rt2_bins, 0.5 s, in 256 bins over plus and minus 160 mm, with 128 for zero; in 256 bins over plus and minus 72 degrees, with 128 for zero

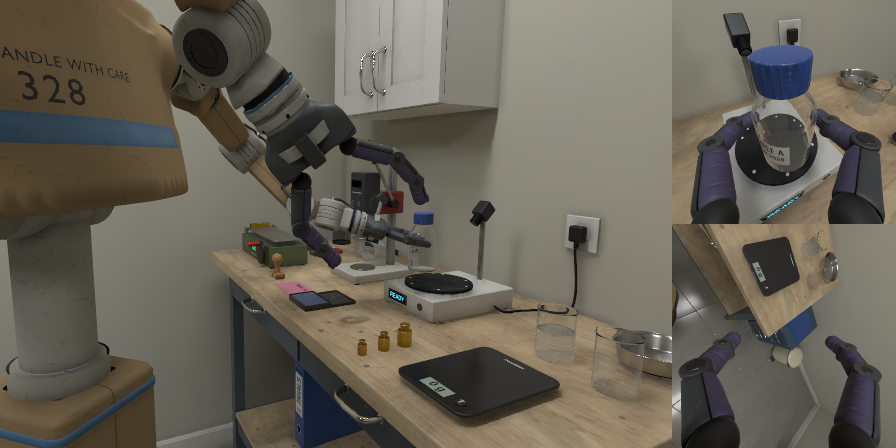R 451 12 306, 48 47 -74, 77 18 61, 99, tips 0 -58 146, 0 57 147. L 431 650 175, 92 30 -26, 31 -95 -1, 61, tips 0 40 145, 0 -38 147. Camera 558 -469 380, -29 94 -15, 95 30 1

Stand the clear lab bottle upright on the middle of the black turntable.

0 128 128 128 128 128 128 53 128 128 128 128 128 128 154 151 111 127 129 130 163 128 128 128 128 128 128
